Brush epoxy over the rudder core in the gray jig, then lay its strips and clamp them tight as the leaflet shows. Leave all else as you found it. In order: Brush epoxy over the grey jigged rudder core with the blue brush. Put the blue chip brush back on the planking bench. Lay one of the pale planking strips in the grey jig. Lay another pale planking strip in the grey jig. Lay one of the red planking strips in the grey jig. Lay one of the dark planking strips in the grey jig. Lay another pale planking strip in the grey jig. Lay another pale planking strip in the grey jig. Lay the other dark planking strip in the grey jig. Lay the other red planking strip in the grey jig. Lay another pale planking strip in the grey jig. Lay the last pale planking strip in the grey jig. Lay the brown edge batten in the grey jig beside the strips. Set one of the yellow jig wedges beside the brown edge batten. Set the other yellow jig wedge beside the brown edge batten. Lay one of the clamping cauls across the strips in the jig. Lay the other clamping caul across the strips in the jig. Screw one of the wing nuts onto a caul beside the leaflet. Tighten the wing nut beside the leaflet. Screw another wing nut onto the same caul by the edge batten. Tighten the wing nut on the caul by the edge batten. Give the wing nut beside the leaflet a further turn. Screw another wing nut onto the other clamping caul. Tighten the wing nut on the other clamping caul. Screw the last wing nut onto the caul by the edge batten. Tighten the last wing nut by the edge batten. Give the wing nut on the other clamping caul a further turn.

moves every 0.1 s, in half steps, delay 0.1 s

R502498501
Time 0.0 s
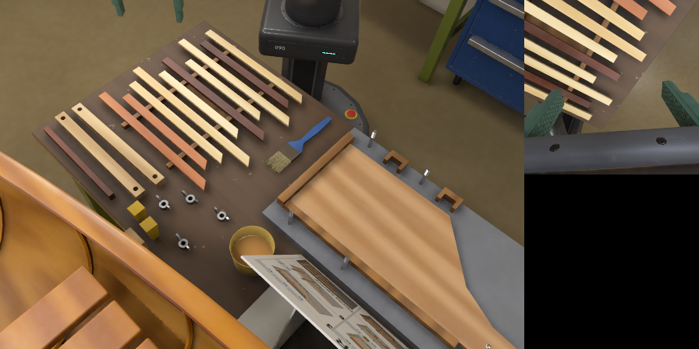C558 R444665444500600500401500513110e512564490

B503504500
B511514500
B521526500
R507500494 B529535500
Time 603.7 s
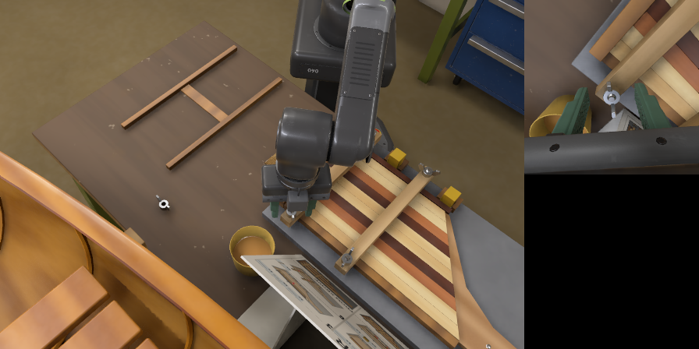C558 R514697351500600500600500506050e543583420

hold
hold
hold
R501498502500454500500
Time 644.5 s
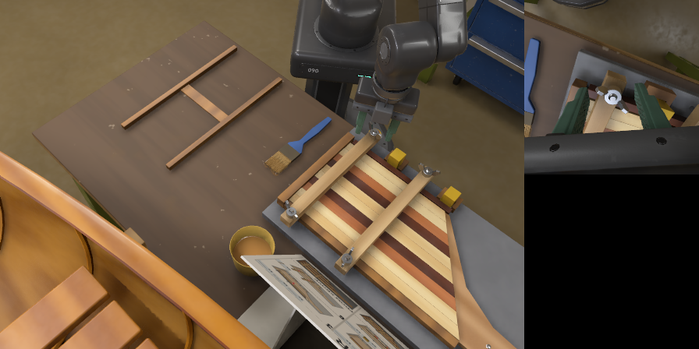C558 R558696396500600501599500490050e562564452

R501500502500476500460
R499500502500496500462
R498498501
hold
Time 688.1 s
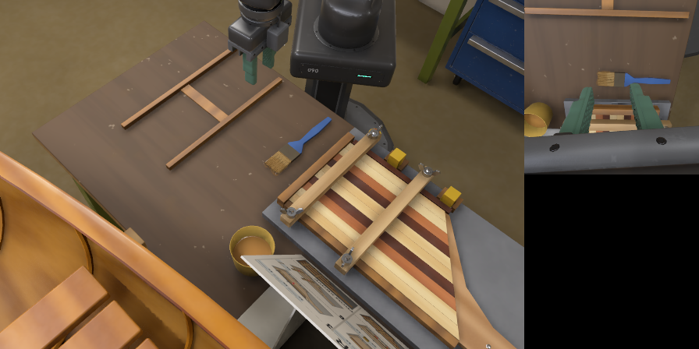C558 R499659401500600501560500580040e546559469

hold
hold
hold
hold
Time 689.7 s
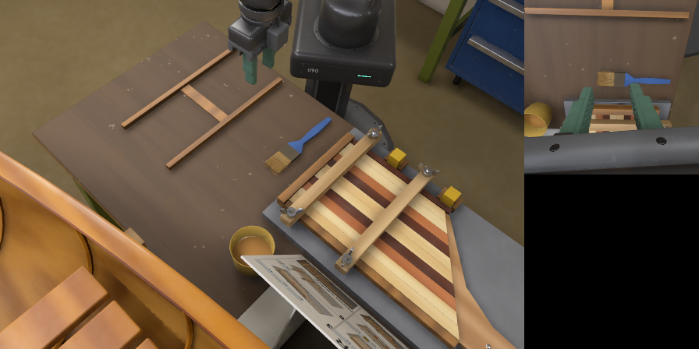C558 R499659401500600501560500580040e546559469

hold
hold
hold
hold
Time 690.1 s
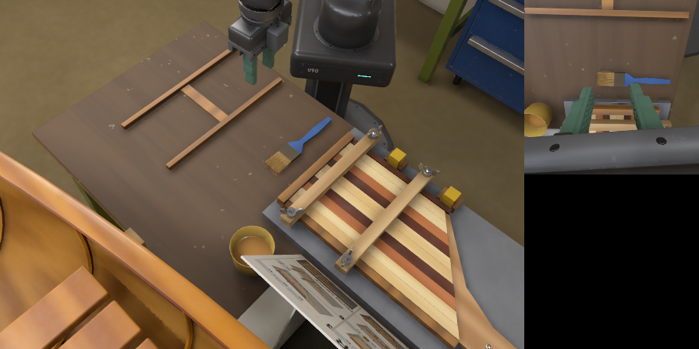C558 R499659401500600501560500580040e546559469

hold
hold
hold
hold
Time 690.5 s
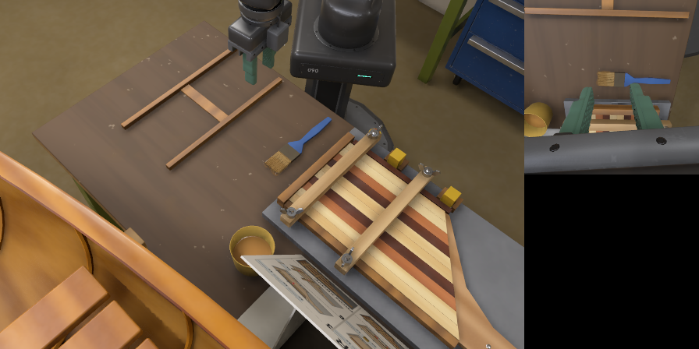C558 R499659401500600501560500580040e546559469

hold
hold
hold
hold
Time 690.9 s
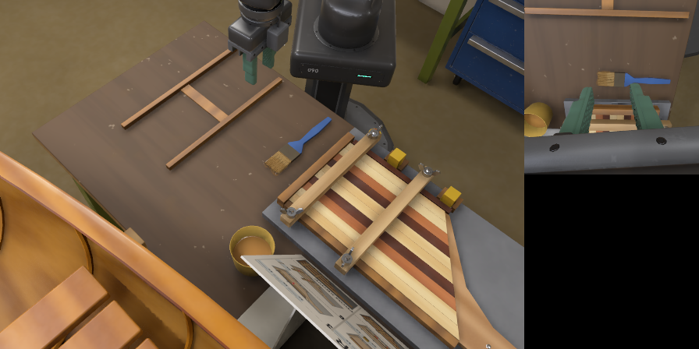C558 R499659401500600501560500580040e546559469

hold
hold
hold
hold
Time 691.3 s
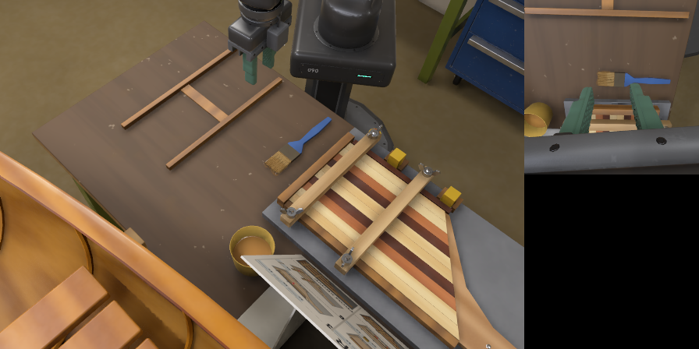C558 R499659401500600501560500580040e546559469

hold
hold
hold
hold
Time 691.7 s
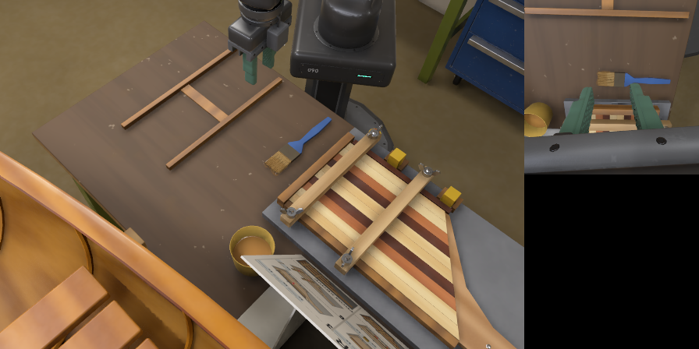C558 R499659401500600501560500580040e546559469

hold
hold
hold
hold
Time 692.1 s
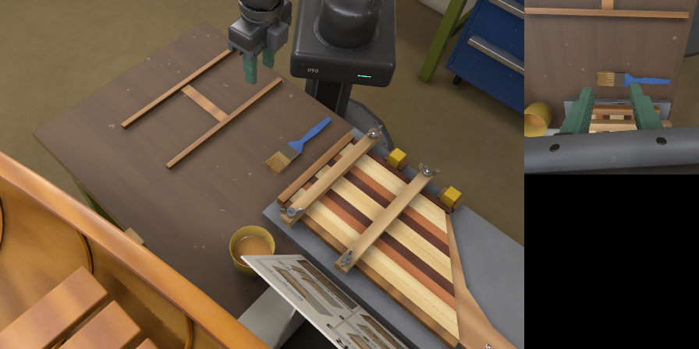C558 R499659401500600501560500580040e546559469

hold
hold
hold
hold
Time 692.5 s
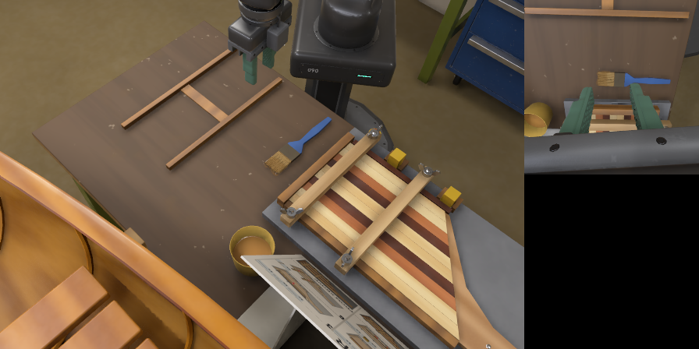C558 R499659401500600501560500580040e546559469

hold
hold
hold
hold
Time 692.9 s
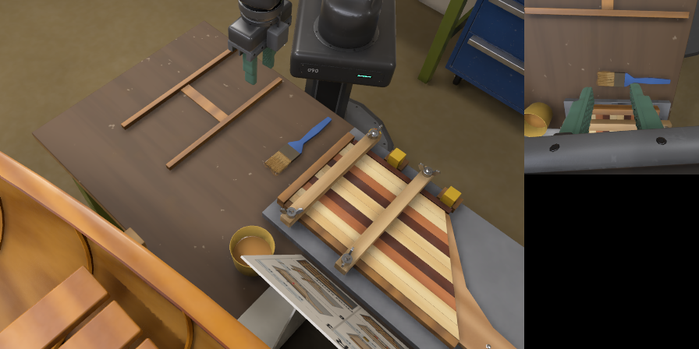C558 R499659401500600501560500580040e546559469

hold
hold
hold
hold
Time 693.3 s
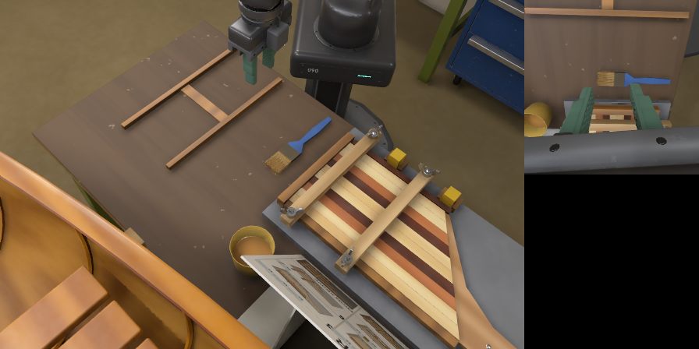C558 R499659401500600501560500580040e546559469

hold
hold
hold
hold
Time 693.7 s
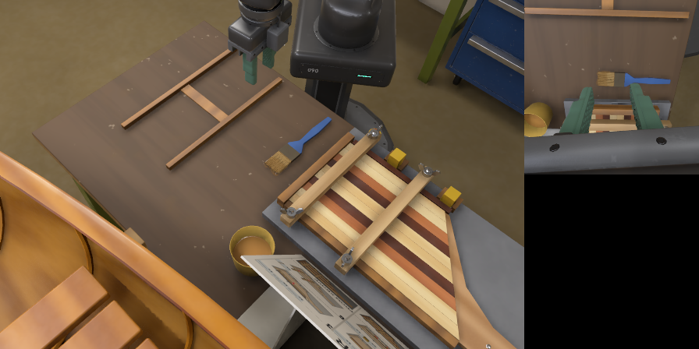C558 R499659401500600501560500580040e546559469

done
